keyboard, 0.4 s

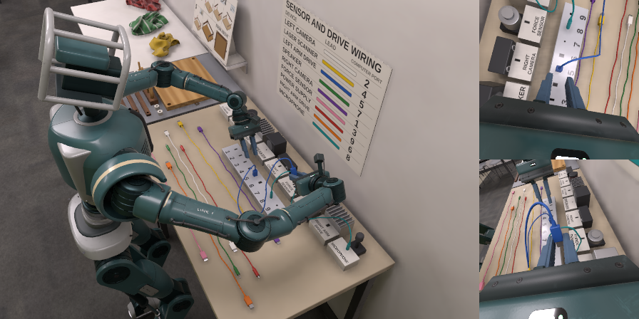R 184 981 932, -41 50 76, 88 1 47, 16. L 39 1047 1113, 25 85 -46, -88 1 -47, 25. Base. Camera 1167, 0 70 72, 100 0 0

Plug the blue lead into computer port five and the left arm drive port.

R> a40 f1 w34 x16 L> d1 r47 s15 k8 q23 j3 x3
